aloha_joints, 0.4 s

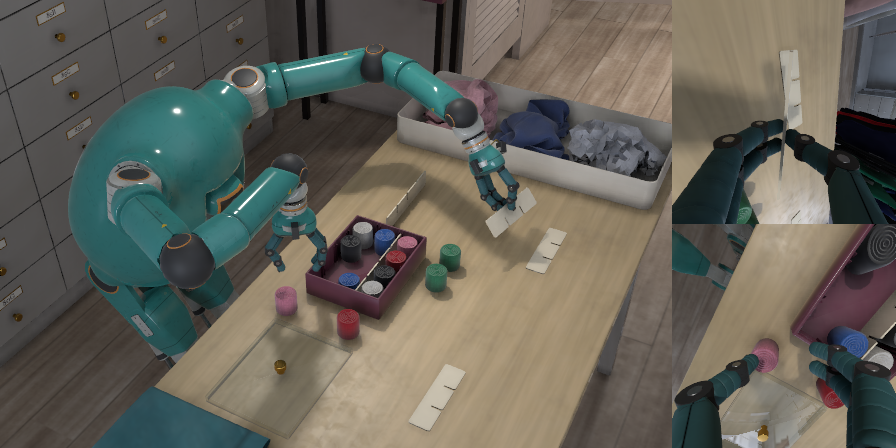R joints 117 68 -70 128 103 -90 56, 394 -125 103, 2 1 -100, 86 51 3, 55, tips 0 -37 146, 12 35 147, -12 36 147. L joints 109 67 -77 76 -96 53 20, 745 244 101, 58 -18 -79, 75 -25 61, 0, tips 0 8 145, 12 -7 147, -12 -7 146. Torso joints 379. Base. Camera 1045 -1312 1262, -34 71 -62, 91 41 -2
[1.907, 1.171, -1.343, 1.333, -1.672, 0.917, 0.354, 0.00, 0.000, 0.008, 0.145, 0.012, -0.007, 0.147, -0.012, -0.007, 0.146, 2.035, 1.184, -1.224, 2.226, 1.797, -1.564, 0.977, 0.44, 0.000, -0.037, 0.146, 0.012, 0.035, 0.147, -0.012, 0.036, 0.147, 0.379, 0.000, 0.000, 0.000]

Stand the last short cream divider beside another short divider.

[1.825, 1.059, -1.406, 1.271, -2.033, 0.765, 0.792, 0.00, 0.000, -0.004, 0.140, 0.012, 0.003, 0.143, -0.012, 0.002, 0.142, 2.155, 0.850, -1.340, 1.951, 1.748, -1.545, 1.857, 0.44, 0.000, -0.037, 0.146, 0.012, 0.036, 0.147, -0.012, 0.037, 0.147, 0.379, 0.000, 0.000, 0.000]
